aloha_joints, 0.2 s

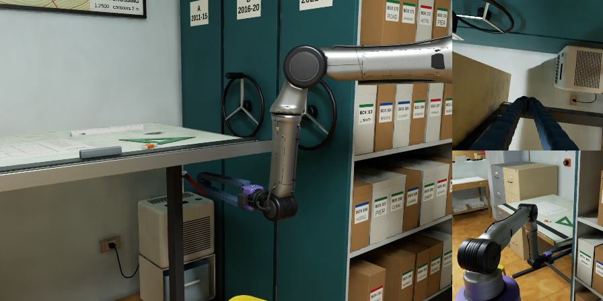R joints 52 85 91 -141 87 89, 448 -916 796, 0 -100 0, 0 0 -100, 0. Torso joints 205. Camera 1403 465 1210, -60 -78 -17, -79 61 0
[0.899, 1.481, 1.593, -2.469, 1.520, 1.552, 0.00, 0.205]

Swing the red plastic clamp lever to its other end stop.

[0.901, 1.488, 1.584, -2.472, 1.517, 1.551, 0.00, 0.205]
